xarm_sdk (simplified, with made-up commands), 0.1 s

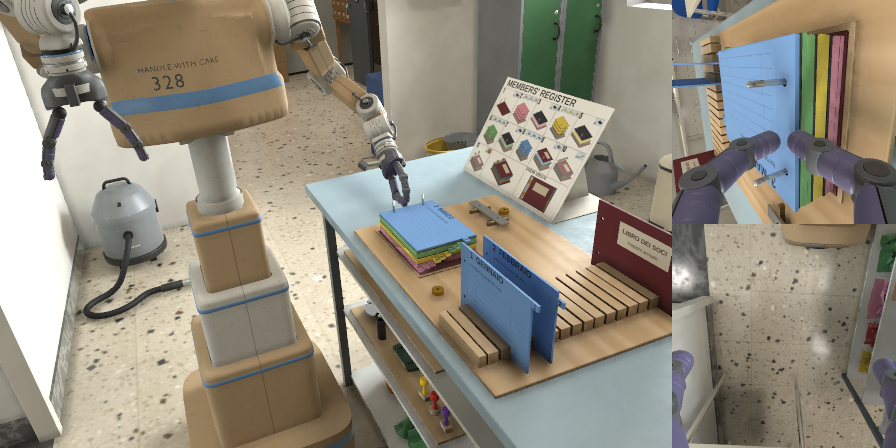R 470 -217 394, 0 0 -100, 0 100 0, 126, tips 0 -74 146, 0 74 147. L 263 432 78, 83 -9 -54, -55 -2 -84, 4, tips 0 11 145, 0 -10 147. Base. Camera 1416 -106 679, -85 26 -46, 34 94 -10
right.set_servo_cartesian([469.6, -216.6, 394.1, -179.9, -0.1, -180.0])
right.set_gripper_position(850)
right.move_thumb(0.0, -74.4, 146.1)
right.move_index(0.0, 73.6, 146.7)
left.set_servo_cartesian([262.9, 432.0, 78.4, -123.0, -3.8, -94.0])
left.set_gripper_position(30)
left.move_thumb(0.0, 10.6, 144.8)
left.move_index(0.0, -10.4, 146.7)
base.move(0.0, 0.0, 0.0)

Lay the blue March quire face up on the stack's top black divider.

right.set_servo_cartesian([469.2, -216.7, 394.3, -179.9, -0.1, -180.0])
left.set_servo_cartesian([257.1, 434.5, 97.9, -124.1, -1.8, -95.5])
left.set_gripper_position(17)
left.move_thumb(0.0, 9.3, 144.2)
left.move_index(0.0, -10.5, 146.2)
base.move(-0.1, 0.0, 0.0)
